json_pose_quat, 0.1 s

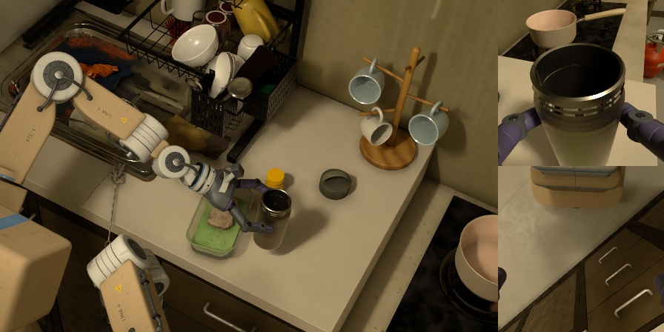R 283 28 967, 0 0 -100, 0 100 0, 126, tips 0 -74 146, 0 74 147. L 585 251 991, 80 -38 -47, -43 -90 0, 59, tips 0 38 146, 0 -38 146. Camera 163 -706 2340, 23 61 -76, 96 -28 7
{"right": {"position": [0.283, 0.028, 0.967], "rotation": [0.001, -0.001, 1.000, -0.001], "gripper": 0.126, "thumb": [0.000, -0.074, 0.146], "index": [0.000, 0.074, 0.147]}, "left": {"position": [0.585, 0.251, 0.991], "rotation": [0.112, 0.835, -0.190, 0.504], "gripper": 0.059, "thumb": [0.000, 0.038, 0.146], "index": [0.000, -0.038, 0.146]}}

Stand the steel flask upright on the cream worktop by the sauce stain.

{"right": {"rotation": [0.000, -0.001, 1.000, 0.000]}, "left": {"position": [0.598, 0.236, 0.966], "rotation": [0.120, 0.832, -0.197, 0.505], "gripper": 0.044, "thumb": [0.000, 0.010, 0.138], "index": [0.000, 0.004, 0.132]}}
